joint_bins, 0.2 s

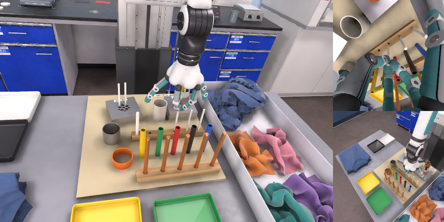R joints -4 42 118 1 20 4, 502 36 149, 0 0 -100, 100 0 0, 1, tips 0 -8 146, 95 -31 142, 5 7 146, -5 8 147, -95 -31 142. Torso joints 884. Camera 995 -156 548, -74 23 -63, 21 97 11

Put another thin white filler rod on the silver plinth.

129 118 132 128 134 127 0 128 128 128 125 129 129 129 128 128 128 127 128 130 129 129 128
